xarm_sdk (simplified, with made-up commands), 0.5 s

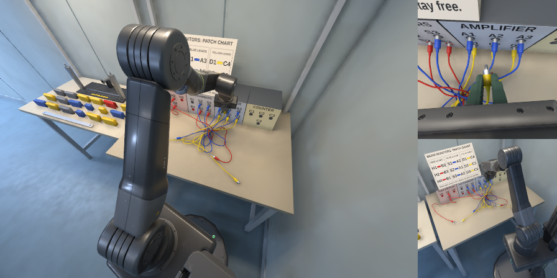R 141 -655 1011, 16 -37 -91, -92 -38 0, 13. Base. Head -57 50. Camera -129 -68 1531, 35 -54 -77, -84 -54 0
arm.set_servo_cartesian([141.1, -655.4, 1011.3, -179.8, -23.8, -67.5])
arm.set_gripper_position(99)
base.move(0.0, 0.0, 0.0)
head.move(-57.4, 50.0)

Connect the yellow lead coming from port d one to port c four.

arm.set_servo_cartesian([11.3, -708.7, 1000.5, -179.9, -24.1, -73.2])
arm.set_gripper_position(0)
